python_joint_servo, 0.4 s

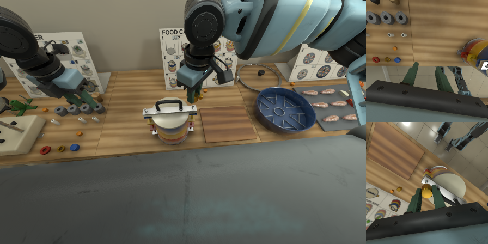R joints 121 26 -91 110 100 -90 -143, 417 -70 248, 0 0 -100, -72 69 0, 26. L joints 110 60 -81 115 94 -98 41, 437 292 233, 0 0 -100, -24 -97 0, 43. Torso joints 457. Base. Head -6 60. Camera 149 -7 556, 49 -5 -87, -10 -99 0
right.servo_j([2.110, 0.458, -1.593, 1.918, 1.744, -1.568, -2.490])
right.gripper.move(0.026)
left.servo_j([1.921, 1.047, -1.421, 2.005, 1.633, -1.703, 0.721])
left.gripper.move(0.043)
torso.move(0.457)
base.move(0.000, 0.000, 0.000)
head.move(-0.101, 1.051)

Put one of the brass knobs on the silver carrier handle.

right.servo_j([2.091, 0.460, -1.603, 1.924, 1.721, -1.556, -2.487])
right.gripper.move(0.000)
head.move(-0.099, 1.050)
